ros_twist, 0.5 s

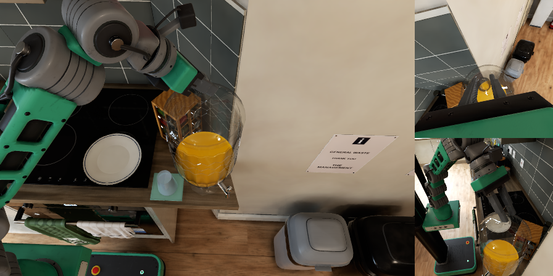R 446 -480 532, 38 -48 -79, -78 -63 0, 31. Camera 61 -498 938, 52 2 -85, 4 -100 0

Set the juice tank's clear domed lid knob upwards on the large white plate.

twist: {linear: {x: -0.011, y: 0.066, z: 0.003}, angular: {x: 0.00, y: 0.00, z: 0.06}}
gripper: {position: 0.000}
